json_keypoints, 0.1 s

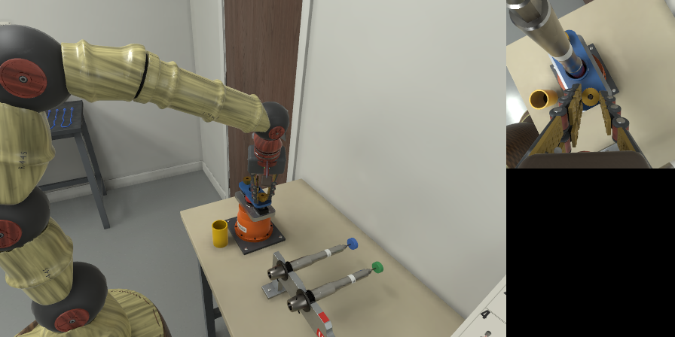R 533 55 1016, 17 30 -94, 85 -53 -1, 26. Camera 130 -501 1506, 47 72 -51, 84 -54 2
{"arm": {"points": [512.5, 19.3, 1128.3, 513.9, 67.4, 1015.9, 552.8, 42.8, 1015.4]}}

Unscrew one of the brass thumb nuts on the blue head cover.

{"arm": {"points": [532.0, 13.8, 1128.6, 518.7, 56.9, 1016.0, 554.4, 52.3, 1015.8]}}
